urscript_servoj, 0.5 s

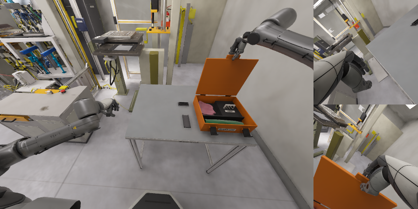R joints 81 68 -66 79 70 -56 35, 833 -421 1209, 20 -1 -98, 98 0 20, 16, tips 16 35 134, 24 67 135, 6 67 135, -11 68 131. L joints 19 65 -37 132 21 -67 62, 571 304 938, 17 -1 -99, -98 7 -17, 27, tips 15 -29 134, 25 -72 135, 6 -72 135, -11 -72 132. Torso joints 747. Base. Camera 139 6 1448, 71 4 -70, 6 -100 0
servoj([1.4207, 1.1948, -1.1459, 1.3733, 1.2301, -0.9764, 0.6084]) # right
rq_move(215) # right
set_thumb([0.016, 0.035, 0.134]) # right
set_index([0.024, 0.067, 0.135]) # right
set_middle([0.006, 0.067, 0.135]) # right
set_ring([-0.011, 0.068, 0.131]) # right
servoj([0.3300, 1.1351, -0.6541, 2.3081, 0.3675, -1.1693, 1.0842]) # left
rq_move(188) # left
set_thumb([0.015, -0.029, 0.134]) # left
set_index([0.025, -0.072, 0.135]) # left
set_middle([0.006, -0.072, 0.135]) # left
set_ring([-0.011, -0.072, 0.132]) # left
set_torso([0.747])
set_base([0.000, 0.000, 0.0000])

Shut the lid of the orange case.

servoj([1.1749, 1.5457, -1.0977, 1.9419, 0.8839, -0.8010, 1.0544]) # right
set_thumb([0.015, 0.034, 0.134]) # right
set_ring([-0.012, 0.067, 0.131]) # right
servoj([0.3332, 1.1336, -0.6554, 2.3056, 0.3689, -1.1710, 1.0832]) # left
rq_move(187) # left
set_middle([0.006, -0.073, 0.135]) # left
set_ring([-0.011, -0.072, 0.131]) # left
set_base([0.000, 0.000, 0.0001])
